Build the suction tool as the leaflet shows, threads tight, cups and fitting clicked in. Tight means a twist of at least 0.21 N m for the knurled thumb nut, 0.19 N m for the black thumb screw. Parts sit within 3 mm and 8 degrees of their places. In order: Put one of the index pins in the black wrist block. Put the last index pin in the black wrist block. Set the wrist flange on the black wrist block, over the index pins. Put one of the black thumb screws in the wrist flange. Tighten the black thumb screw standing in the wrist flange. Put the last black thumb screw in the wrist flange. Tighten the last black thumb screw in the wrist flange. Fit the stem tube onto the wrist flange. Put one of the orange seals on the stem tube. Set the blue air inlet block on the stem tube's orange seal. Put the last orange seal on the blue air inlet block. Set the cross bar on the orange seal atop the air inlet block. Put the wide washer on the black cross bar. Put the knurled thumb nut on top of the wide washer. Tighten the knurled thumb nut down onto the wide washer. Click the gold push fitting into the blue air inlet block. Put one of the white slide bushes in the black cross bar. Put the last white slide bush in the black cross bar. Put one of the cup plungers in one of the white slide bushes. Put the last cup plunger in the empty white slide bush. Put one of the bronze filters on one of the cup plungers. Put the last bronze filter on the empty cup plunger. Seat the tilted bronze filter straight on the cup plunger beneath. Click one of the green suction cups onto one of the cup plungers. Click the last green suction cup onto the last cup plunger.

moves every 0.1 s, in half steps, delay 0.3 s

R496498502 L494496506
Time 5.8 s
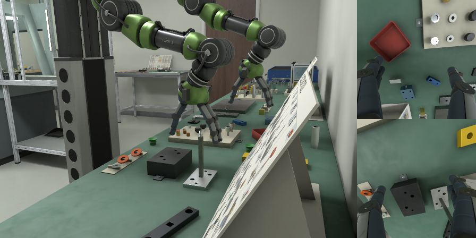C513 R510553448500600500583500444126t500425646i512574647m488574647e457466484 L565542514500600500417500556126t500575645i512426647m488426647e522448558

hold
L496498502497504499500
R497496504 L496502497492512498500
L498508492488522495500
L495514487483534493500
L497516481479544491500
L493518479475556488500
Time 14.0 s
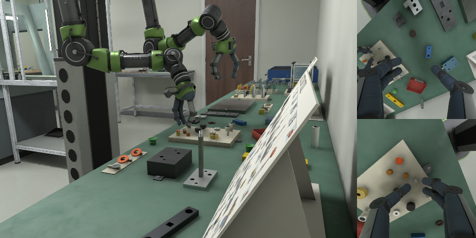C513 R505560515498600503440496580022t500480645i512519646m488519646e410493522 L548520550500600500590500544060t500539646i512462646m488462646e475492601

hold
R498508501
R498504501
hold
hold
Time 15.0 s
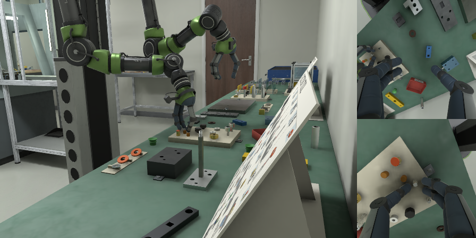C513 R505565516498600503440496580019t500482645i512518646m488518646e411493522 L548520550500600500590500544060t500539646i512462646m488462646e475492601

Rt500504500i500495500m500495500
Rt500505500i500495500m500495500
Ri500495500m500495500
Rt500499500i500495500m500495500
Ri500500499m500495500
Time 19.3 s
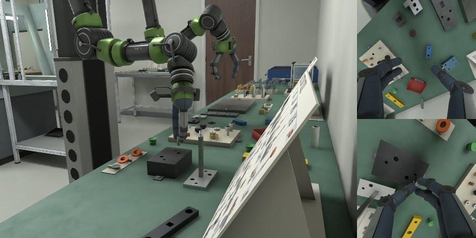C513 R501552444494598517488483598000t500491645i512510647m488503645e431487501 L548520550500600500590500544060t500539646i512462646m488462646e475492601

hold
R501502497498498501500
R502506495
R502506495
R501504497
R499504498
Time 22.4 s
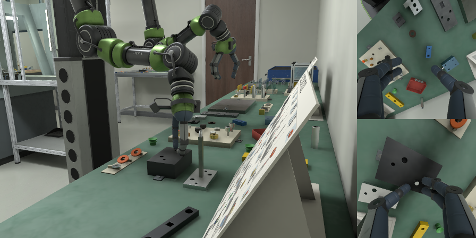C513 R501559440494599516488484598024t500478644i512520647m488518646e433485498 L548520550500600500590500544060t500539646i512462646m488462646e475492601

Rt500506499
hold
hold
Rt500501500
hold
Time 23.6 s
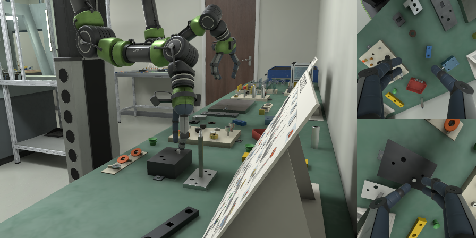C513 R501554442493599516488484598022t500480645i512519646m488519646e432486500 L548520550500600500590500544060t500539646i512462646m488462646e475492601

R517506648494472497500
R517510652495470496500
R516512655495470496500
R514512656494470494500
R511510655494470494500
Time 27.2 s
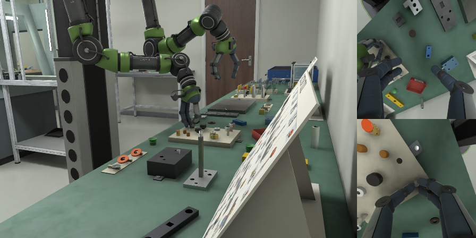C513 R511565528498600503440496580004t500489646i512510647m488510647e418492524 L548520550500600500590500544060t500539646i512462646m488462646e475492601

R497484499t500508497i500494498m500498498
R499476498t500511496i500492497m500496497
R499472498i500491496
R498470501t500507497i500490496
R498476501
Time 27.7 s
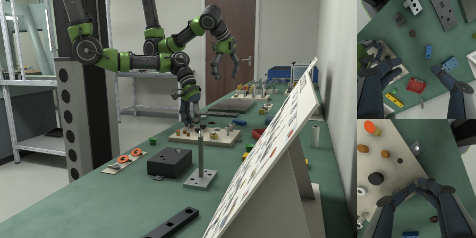C513 R511563528498600503440496580000t500491645i512510647m488505646e417492524 L548520550500600500590500544060t500539646i512462646m488462646e475492601

hold
R498492501t500505498i500496499
hold
hold
Rm500497499
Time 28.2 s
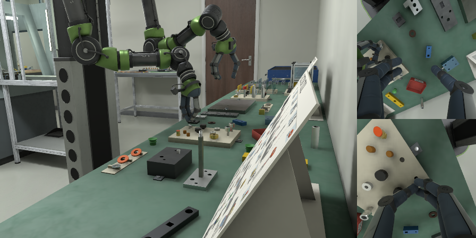C513 R511559528498600503440496580000t500495644i512504645m488504644e417492524 L548520550500600500590500544060t500539646i512462646m488462646e475492601

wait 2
Rt500503499i500498499m500499500
Rt500495500i500505500m500505501
Rt500487502i500512501m500512502
Rt500485502i500514502m500514502
Ri500511501m500511501
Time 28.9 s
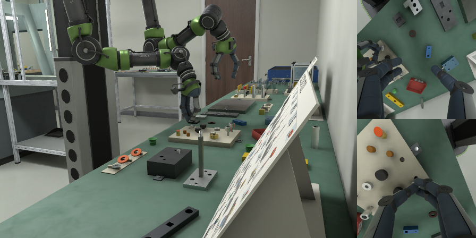C513 R511559528498600503440496580000t500495644i512504645m488504645e417492524 L548520550500600500590500544060t500539646i512462646m488462646e475492601

hold
hold
hold
hold
hold
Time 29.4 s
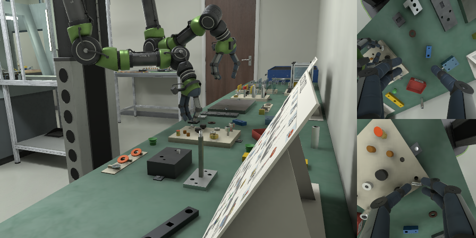C513 R511559528498600503440496580020t500480646i512518647m488518647e417492524 L548520550500600500590500544060t500539646i512462646m488462646e475492601

R496514500
R493528499
R493538499
R493534499
R496524500
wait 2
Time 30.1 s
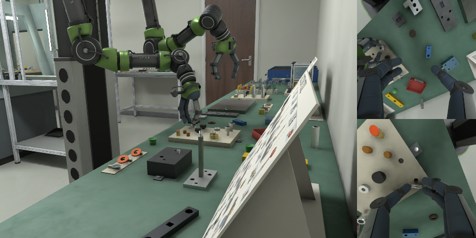C513 R510562528498600503440496580022t500480646i512519646m488519647e417492524 L548520550500600500590500544060t500539646i512462646m488462646e475492601

hold
Rt500504500i500496500m500496500
Rt500505500i500495500m500495500
Rt500505500m500495500
Rt500505500i500495500m500495500
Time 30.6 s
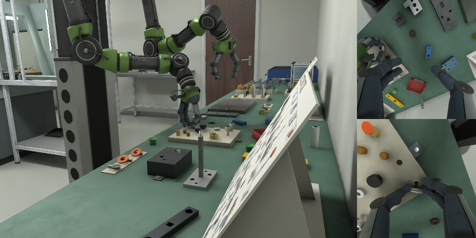C513 R510565528498600503440496580022t500480646i512519646m488519647e417492524 L548520550500600500590500544060t500539646i512462646m488462646e475492601

R496500502t500505500i500495500m500495500
R496494502t500505500i500495500m500495500
R496488502t500505500i500495500m500495500
R497478499t500505500i500495500m500495500
R499472498t500505500i500495500m500495500
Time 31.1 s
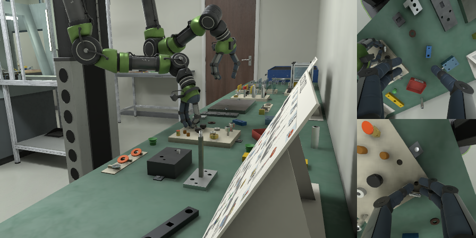C513 R510565528498600503440496580010t500486646i512513647m488513647e417492524 L548520550500600500590500544060t500539646i512462646m488462646e475492601

R499470498t500502499i500498499m500498499
R497472499498500501500t500506497i500496498m500495498
R497478499t500508496i500493497m500493497
Rt500508497
hold
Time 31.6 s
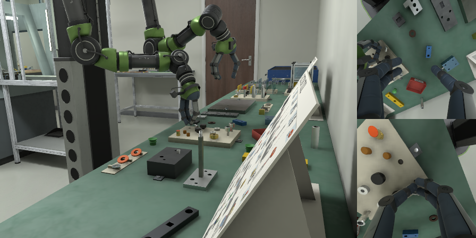C513 R510561528498600503440496580000t500493645i512506647m488506647e416492524 L548520550500600500590500544060t500539646i512462646m488462646e475492601

hold
hold
R498494501 L498494501
R498482501e502482499 L498482501e502482499
R498466501e502466499 L498466501e502466499
R498456501e502454499 L497456499e502454499
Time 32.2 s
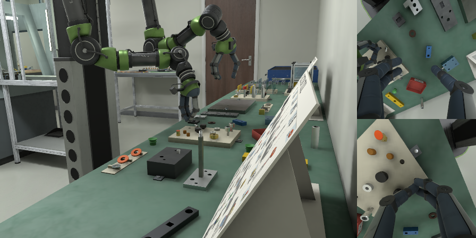C513 R510559527498600503440496580000t500496644i512504646m488504646e416492524 L548520550500600500590500544060t500539646i512462646m488462646e475492601

R498462501e502458499 L497460499e502458499
hold
hold
hold
hold
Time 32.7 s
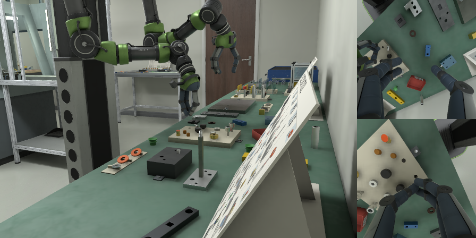C513 R510553527498600503440497580000t500496644i512504646m488504646e416487524 L548514550500600500590500544060t500539646i512462646m488462646e475486601

Rt500504498i500497499m500496499
Rt500491504i500510504m500509504
Rt500472508i500526507m500526507
Rt500447506i500548506m500549506
R497498499t500442499i500560498m500561498
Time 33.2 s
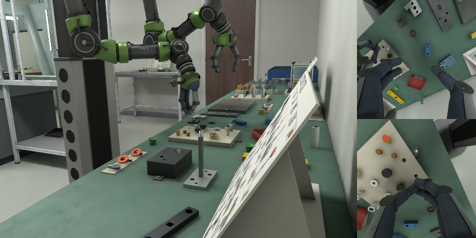C513 R510552527498600503440496580000t500496644i512504646m488504646e416485524 L549513550500600500590500544060t500539646i512462646m488462646e475485601

Rt500462496m500542495
Rt500475493i500527493m500525493
Rm500511496
R498498501i500504498
R499500503500508500500 L501502506
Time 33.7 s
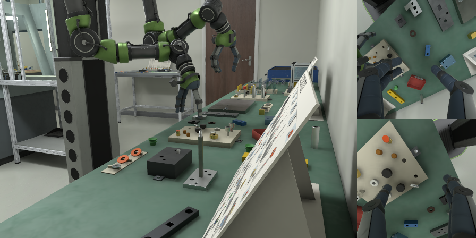C513 R510552527498600503440496580115t500434649i512568649m488566650e416485524 L549513550500600500590500544060t500539646i512462646m488462646e475485601

R504502507500534500500 L510514522
R508506511499562498500t500506500i500494500m500494500 L523528542
R511508512499580498500t500513500i500488500m500488500 L541544567
R513506511497590499500t500512500i500488500 L555554584500498500500
R510506510497592499500t500511500i500489500m500490499 L564560597
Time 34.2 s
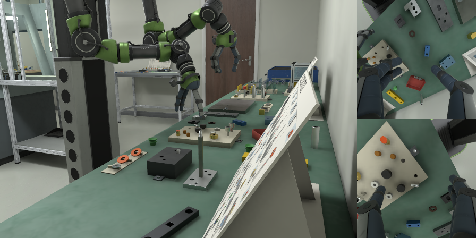C513 R510552528498600503447496585126t500425645i512574647m488574647e417485524 L549514552500600500590500544060t500539646i512462646m488462646e475485601

R507506510498592501500t500512500i500489500m500490499 L564560602
R507506510498592501500t500512500i500489500m500489500 L561556599
R507506510497592499500t500511500i500489500m500489500 L553548590501500497500
R507508510500592496500t500511496i500489497m500488497 L543538575
R507512510501584493500t500512492i500489493m500488494 L532530555
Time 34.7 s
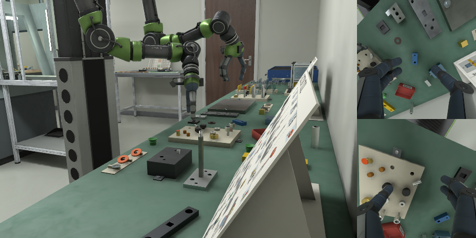C513 R513554530501600503505497600094t500444646i512555647m488556647e429482527 L561525568499600500590501544060t500539646i512462646m488462646e474485606

R509520509499566498500t500513486i500488487m500487487 L519518535
R508524507498546505500t500512487i500488486m500488486
R505520504499526510500t500511491i500489490m500489490
Rt500511497i500489496m500490496
Rt500510499i500490499m500490499
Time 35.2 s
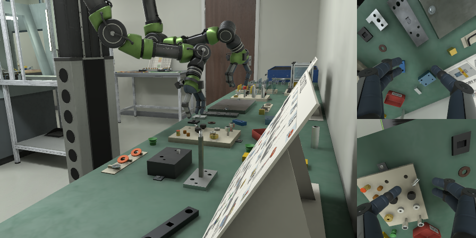C513 R515557532504600501557497582055t500463635i512536637m488536638e440478529 L569532581500600500590500544060t500539646i512462646m488462646e474486608

Rt500512500i500488500m500488500
Rt500502499i500499499m500499499
Rt500504498i500497499m500497499
Rt500504500i500495500m500495500
Rt500503500i500498500m500498500
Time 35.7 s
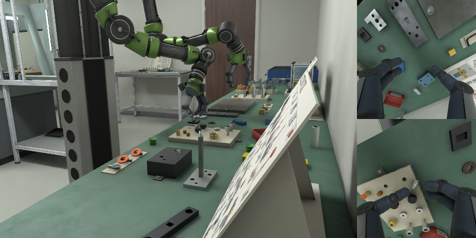C513 R516559532500600500564500577023t500480630i512520631m488520631e446475530 L569533581500600500590500544060t500539646i512462646m488462646e474486608

Rt500503499i500498499m500498499
Rt500499500i500500501m500500501
Rt500501500i500498500m500498500
Rt500503499i500497499m500497499
R495498498t500500501i500499500m500499500 L496498497
Rt500500501i500499500m500499500 L496496497
Ri500500501m500500501
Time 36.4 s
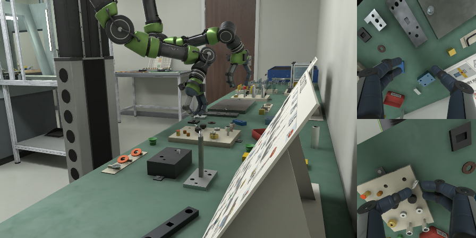C513 R516559532500600500564500577017t500483629i512517631m488517631e446475530 L569533581500600500590500544060t500539646i512462646m488462646e474486608

Rt500501500m500499500
Rt500501500
Ri500499500m500499500
hold
R497500499
R496510500499498498500
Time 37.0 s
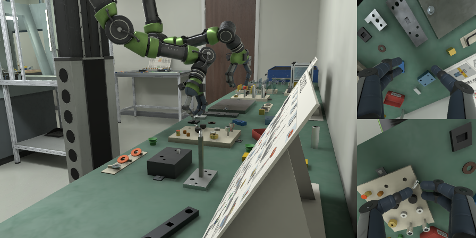C513 R516559532500600500564500577013t500485629i512515630m488515630e446475530 L569532581500600500590500544060t500539646i512462646m488462646e474486608

R493526499499496498500
R493540499
R493548499500496500500
R495544498
R495536498
R497524499
hold
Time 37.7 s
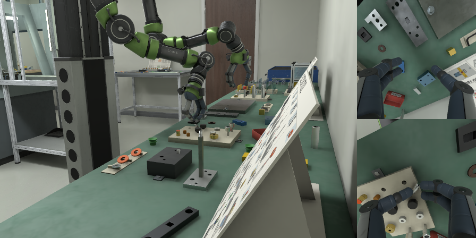C513 R515564532500600500562500578013t500485629i512515630m488515630e447474530 L569532581500600500590500544060t500539646i512462646m488462646e474486608

hold
hold
Rt500505500i500495500m500495500
hold
Ri500495500m500495500
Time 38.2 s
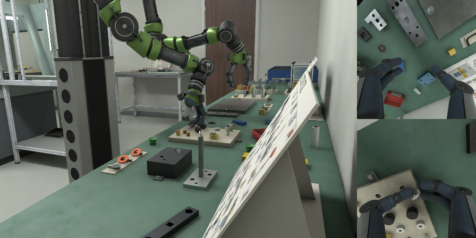C513 R515569532500600500562500579013t500485629i512515630m488515630e450472531 L569532581500600500590500544060t500539646i512462646m488462646e474486608

Rt500504500i500495500m500495500
Rt500502501i500495500m500495500
Rt500499501i500495500m500501500
Rt500501499i500500499m500499498
Rt500503498i500500499m500497498
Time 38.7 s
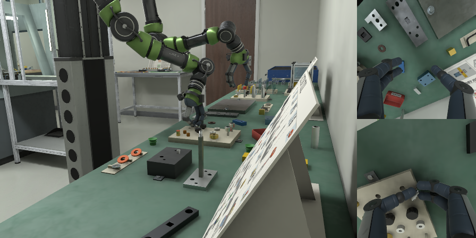C513 R515569532500600500562500579001t500490629i512508631m488509631e450472531 L569532581500600500590500544060t500539646i512462646m488462646e474486608

R497498499
R497492499
R497486499
R497480499i500499500m500496498
R497476499
